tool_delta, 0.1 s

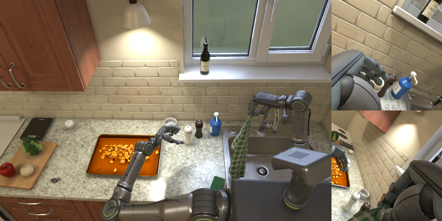R 371 943 966, -33 91 24, -74 -41 54, 0, tips 17 45 149, 26 61 150, 4 58 150, -15 58 144, -33 60 130. L 1 1121 993, 88 44 15, 17 0 -99, 80, tips 18 -7 148, 25 -104 149, 5 -105 149, -15 -105 145, -32 -106 130. Camera 2292, -4 68 73, 100 7 0

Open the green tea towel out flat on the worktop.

R499537458494496509500t501513496i499491497m500497498r500500500l500500500 L500500500500500500499t500500500i500500500m500500500r500499500l500499500
